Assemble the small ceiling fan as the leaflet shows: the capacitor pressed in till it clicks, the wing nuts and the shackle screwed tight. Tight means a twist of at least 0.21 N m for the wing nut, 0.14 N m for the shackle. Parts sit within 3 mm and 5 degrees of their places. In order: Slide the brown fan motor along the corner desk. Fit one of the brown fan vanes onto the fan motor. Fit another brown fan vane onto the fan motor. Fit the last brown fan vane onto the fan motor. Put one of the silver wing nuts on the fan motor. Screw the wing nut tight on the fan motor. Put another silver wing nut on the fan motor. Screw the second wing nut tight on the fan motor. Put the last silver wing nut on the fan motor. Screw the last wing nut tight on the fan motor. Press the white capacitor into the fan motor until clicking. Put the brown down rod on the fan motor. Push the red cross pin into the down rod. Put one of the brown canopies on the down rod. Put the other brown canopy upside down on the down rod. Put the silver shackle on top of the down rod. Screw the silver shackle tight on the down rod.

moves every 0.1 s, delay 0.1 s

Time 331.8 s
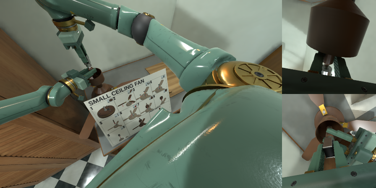C554 R431569348500600500518500402021e500535343 L433584351539514591408499540022e397538241 E454554

R500504501
hold
L501506499
hold
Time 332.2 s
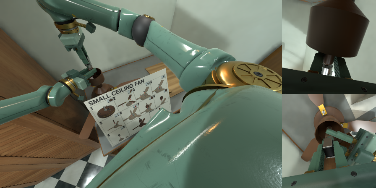C554 R431570348500600500518500402021e500536344 L433584351539514591408500540022e397538241 E454554

hold
R500501501
R500502501
R500503501
R500500501
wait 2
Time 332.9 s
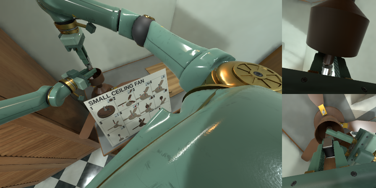C554 R431570348500600500518500402021e500536344 L433584351539514591408499540022e397538241 E454554

R500500501500500500500
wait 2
R500501502500514500500
R500502502500530500500
R500503501500543500500
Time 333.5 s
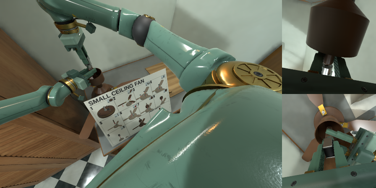C554 R431570349500600500505500400021e501534344 L433584352539514591408500540022e397538241 E454554

R500503501500551500500
R500503501500555500500
R500503501500556500500
R500503501500557500500
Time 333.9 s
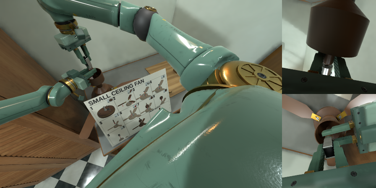C554 R431570348500600500436500423021e502528344 L433584352539514591408499540022e397538241 E454554

R500503500500557500514
R500503500500556500504
R500503501500556500500
R500500501500556500500
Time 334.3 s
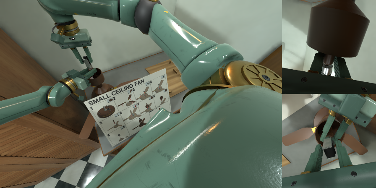C554 R431571348500600500400500495025e503523344 L433584351539514591408499540022e397538241 E454554

R500500500500556500497
R500500500500556500500
R500500500500556500500e499483495
R500500500500555500500
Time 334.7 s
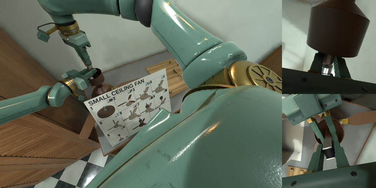C554 R431571348500600500429500571023e504517343 L433584351540513591408499540022e397538241 E454554

R499499501499555500500
R499499501499556500500
R500500501500556500505e498482492
R500500500500555500500e498489495
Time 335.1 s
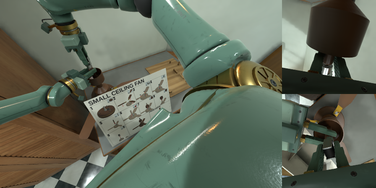C554 R431571348500600500504500600023e503510340 L433583351540514591408499540022e397538241 E454554

R500499500500555500497e500496498
R500501501500556500500e498501500
R500501501500556500497e498501500
R500500500500555500500e498501500
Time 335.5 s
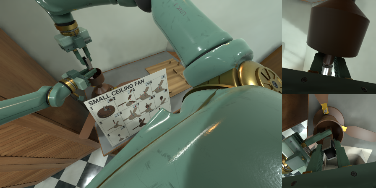C554 R431571348500600500576500565025e502509339 L433584351540513591408499540022e397538241 E454554

R500500500500555500500e501502501
R499500500500556500500e501503501
R499500501500556500500
R499500501500556500500
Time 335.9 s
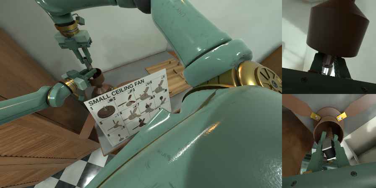C554 R430572348501600500599499488025e502510339 L432584351540513591408500540022e397539241 E454554

R499500501500554501500
R500500501500547501500
R501500501500536500500
R500499501500520500500
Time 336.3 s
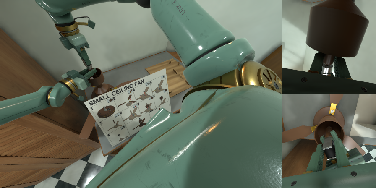C554 R431572348500600500566500425025e501505337 L432584351539513591408500540022e397538241 E454554

R500499501500507500500
hold
hold
R500500501500500500527
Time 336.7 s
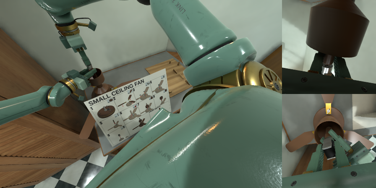C554 R431572348500600500557499417025e501505336 L432584351539514591408499540022e397538241 E454554

hold
hold
hold
R500500501500497500500
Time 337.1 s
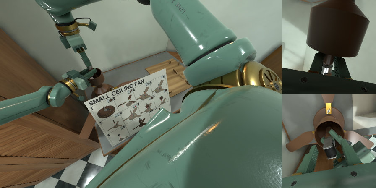C554 R431572348500600500556499417052e501505336 L433584351539513591408499540022e397538241 E454554

R500500500500485500500
R500500500500472500500
R500500500500458500500
R500500500500448500500
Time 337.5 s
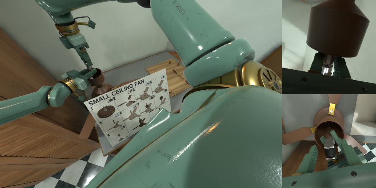C554 R430571348500600500583500445052e502508338 L433584351539513591408499540022e397538241 E454554

R500500500500444500500
R500500500500443500500
R500500500500443500500
R500500500500443500500
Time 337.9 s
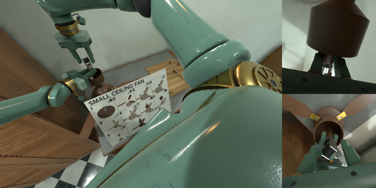C554 R431571348500600500597500525052e503514341 L433584351539514591408499540022e397538241 E454554

R500500500500443500500
R500500500500444500500
R500500500500443500500
R500501500500443500500
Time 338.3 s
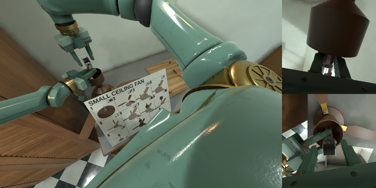C554 R431571348500600500545500589052e503521343 L433584351539514591408499540022e397538241 E454554

R500501500500444500500
R500501500500444500500
R499500500500443500500
R499500500501443500500
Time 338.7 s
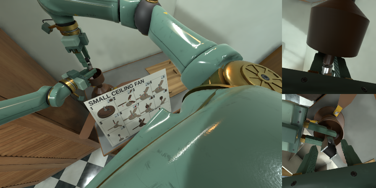C554 R431571348499600500464500593052e502527344 L433584351539514591408499540022e397538241 E454554

R499500500501443500500
R500501500500443499500
R500501500500443499500
R500500501500443500500
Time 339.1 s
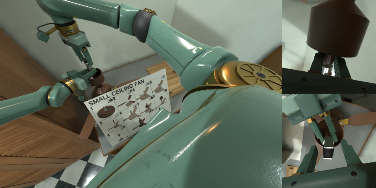C554 R431571348500600500406500534052e501533344 L433584351539514591408499540022e397538241 E454554

R501500500500443500500
R501501500500444500500
R500501500500444500500
R499500501500443500500e497507498
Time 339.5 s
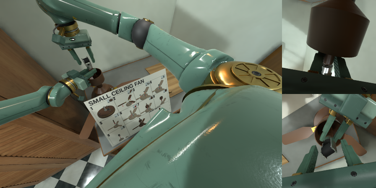C554 R431572348500600500412500453052e499539343 L433584351539514591408499540022e397538241 E454554

R500500501500443500500e500501500
R500499500500443500500e501500500
R500499500500443501500e502499501
R500500500500445500500e501499500
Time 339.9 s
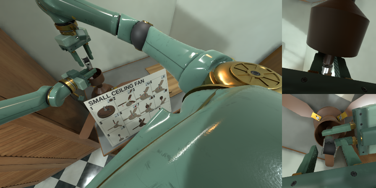C554 R431571348500600500477500403052e499539343 L433584351539514591408499540022e397538241 E454554

R500500501500453500500
R500500501500463500473
R500500501500479500500
hold
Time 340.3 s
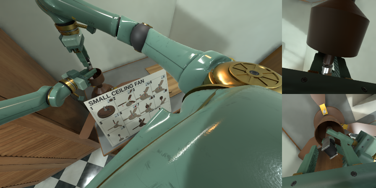C554 R431571348500600500531500405027e498541342 L433584351539514591408500540022e397538241 E454554

hold
R500500501500503500500
R500500501500515500500
R500500501500529500500
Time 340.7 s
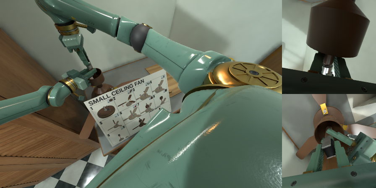C554 R430571348500600500524500403025e498541342 L433584351539514591408499540022e397538241 E454554

R500500501500543500500
R500500500500552500500
R500500500500556500500 L500506499
R500500500500557500500
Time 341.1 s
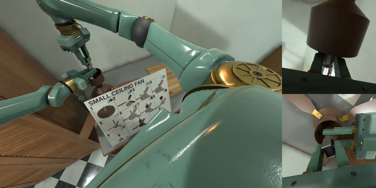C554 R431571348500600500454500411025e500535344 L433584351540513591408499540022e397538241 E454554

R500499500500557500500
R501499500500557500500
R500499501500557500500
R500499501500557500500
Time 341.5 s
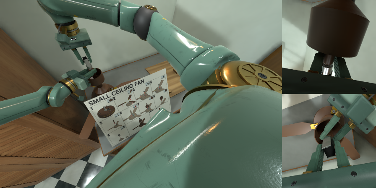C554 R431571348500600500403500476025e502528344 L433584351540513591408499540022e397538241 E454554

R500499500500557500500
R500499500500557500500
R500499500500557500500
R499500500500557500500
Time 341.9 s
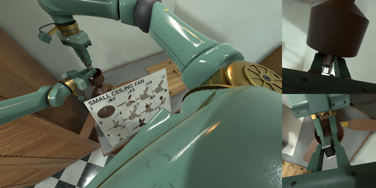C554 R431571348500600500418500557025e503522344 L432584351540513591408500540022e397538241 E454554

R499501500500556500500
R500501500500556500500e500483495
R501501500500557500500
R501500500500557500500
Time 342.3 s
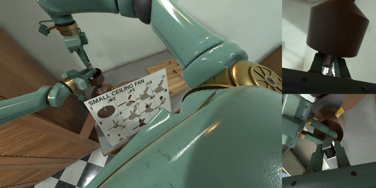C554 R431571348500600501487500599025e503515342 L433584351539513591408499540022e397538241 E454554

R500500501500557500500
R499500501500557500500
R499499500500557500500
R500499500500557501500e501494498
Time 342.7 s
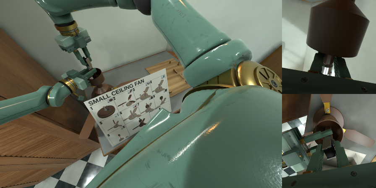C554 R431571348501600500566499575025e502510339 L433584351540513591408499540022e397538241 E454554

R500499500500557501500e502498500
R501500500500557500500e500502501
R500500500500557500500e499503501
R500500500500557500500
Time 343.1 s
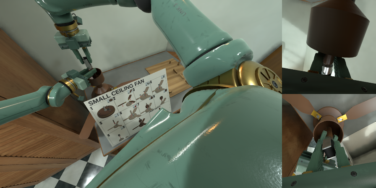C554 R431571348500600500600500501025e502510339 L433584351540513591408499540022e397538241 E454554

R500500501500557500500e500496498
R500500500500555500500
R500500501500547501500
R500500500500537501500
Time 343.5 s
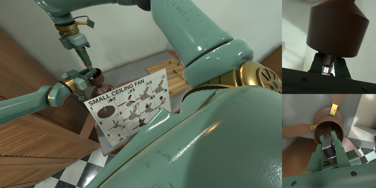C554 R431572348500600500571500430025e502507338 L433584351540513591408499540022e397538241 E454554

R500500501500521500500
R500500501500507500500
hold
hold
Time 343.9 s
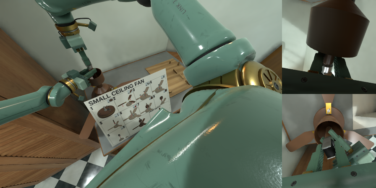C554 R431572348500600500556500417025e502506337 L433584351540514591408499540022e397538241 E454554

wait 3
R500500501
hold
hold
R500500501500500500527
hold
hold
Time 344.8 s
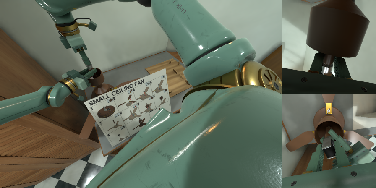C554 R431572348500600500557500418043e502506337 L433584351540514591408499540022e397538241 E454554

hold
R500500500500493500500
R500500500500479500500
R500500500500464500500
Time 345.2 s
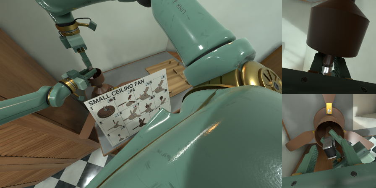C554 R431571348500600500563500423052e502507338 L433584351540513591408499540022e397538241 E454554

R500499501500452500500
R500500501500445500500
R500501500500444500500
R500501500500443500500
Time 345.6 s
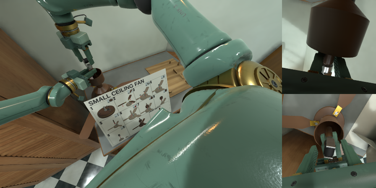C554 R431571348500600500599500483052e503513341 L433584351540513591408499540022e397538241 E454554

R499500500500443500500
R500500500500443500500
R500500501500444500500
R500500501501443500500
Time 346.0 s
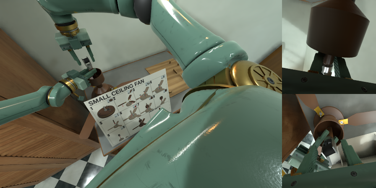C554 R431571348500600500578500563052e503520343 L433584351540513591408499540022e397538241 E454554

R500501501501443500500
R500501500500443499500
R500501500500444499500
R499501499500443500500
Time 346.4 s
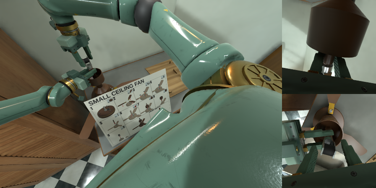C554 R431571348500600500505500600052e502526344 L433584351540514591408499540022e397538241 E454554

R500500500500443500500
R500500500500443500500
R500500500500444500500
R500501500500444500500
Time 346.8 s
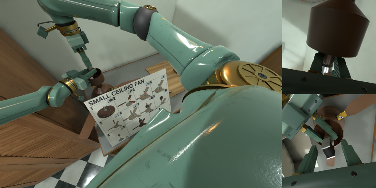C554 R431572348500600500428500570052e501532344 L433584351540514591408499540022e397538241 E454554

R499500501500443500500
R499500501500443500500
R500501500501443500500
R500501500500443500500
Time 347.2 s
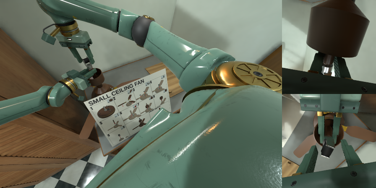C554 R431572348500600500400500493052e499538343 L433584351540514591408499540022e397538241 E454554

R500500501500443500500e498505499
R500500500500444500500e500501500
R500500500500443500500e501500500
R500500500500443500500e501499500
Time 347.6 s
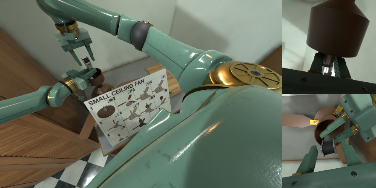C554 R431571348500600500439500421052e499540343 L433584351540514591408499540022e397538241 E454554

R500500500500443500500e502497501
R500500500500449500500
R500500500500457500500e500501500
R500500500499471500472
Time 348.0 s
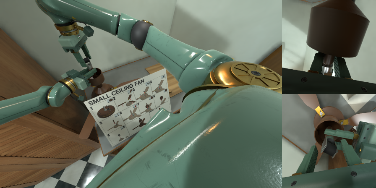C554 R431571348500600500513500401052e499539343 L433583351540514591408499540022e397538241 E454554

R501499500500487500500
R500500500500497500500
R500500501
R500500501500508500500
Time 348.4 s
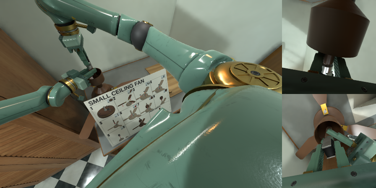C554 R431571348500600500532500405025e499540343 L433584351540513591408500540022e397538241 E454554

R500500501500522500500
R500500501500537500500
R500500501500549500500
R501500500500556500500
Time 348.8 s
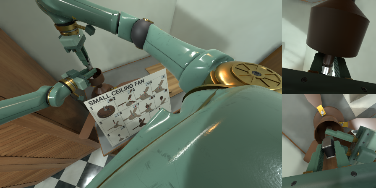C554 R431571348500600500493500400025e500536343 L433584351540514591408499540022e397538241 E454554

R501500500500558500500
R500500500500559500500
R499500501500559500500
R499499501500558500500
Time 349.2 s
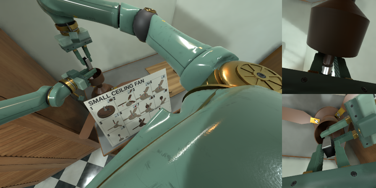C554 R431571348500600500419500441025e502529344 L433584351540513591408499540022e397538241 E454554

R500499501500558500500
R500499501500559500500
R500500501500559500500
R500500500500558500500
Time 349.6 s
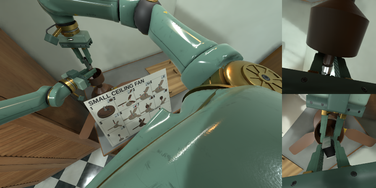C554 R431571348500600500403500523025e503523344 L432584351540513591408500540022e397538241 E454554

R500500500500558500500
R499500500500558500500
R499500500500558500500
R500500501500559500500
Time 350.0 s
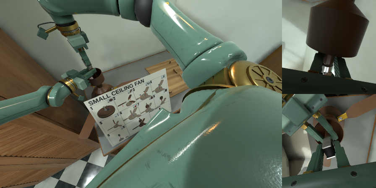C554 R431572348500600500454500589025e503517342 L432584351539513591408500540022e397538241 E454554

R500499501500559500500e498481493
R500499501500559500500
R500499501500558500500
R500500501500558500500e500494497
